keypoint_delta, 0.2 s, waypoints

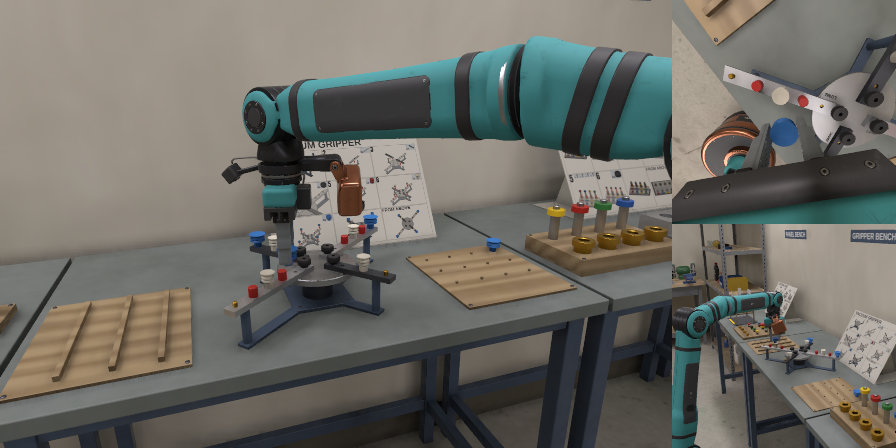R -89 274 707, 1 100 0, 0 0 100, 34. Camera 412, -1 30 95, 100 2 0

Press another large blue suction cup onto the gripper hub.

R444502457500500510496500490
